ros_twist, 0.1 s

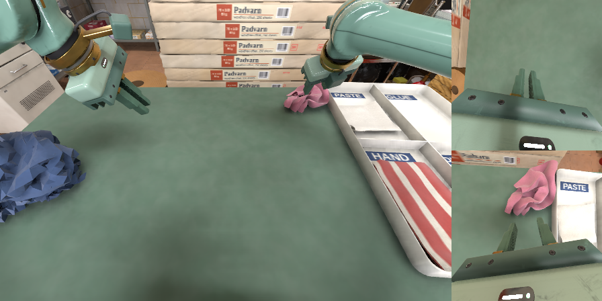R 702 -254 941, 53 -14 -83, 14 -96 25, 42. L 551 176 983, 32 -34 -88, -94 0 -34, 10. Base. Head 0 48. Camera 222 0 1206, 67 0 -74, 0 -100 0

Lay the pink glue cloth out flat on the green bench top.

right_twist: {linear: {x: 0.049, y: 0.058, z: -0.052}, angular: {x: 0.17, y: -0.05, z: -0.62}}
right_gripper: {position: 0.042}
left_twist: {linear: {x: 0.000, y: 0.000, z: 0.000}, angular: {x: 0.00, y: 0.00, z: 0.00}}
left_gripper: {position: 0.010}
cmd_vel: {linear: {x: 0.000, y: 0.000}, angular: {z: 0.00}}
head: {pan: 0.00, tilt: 0.00}
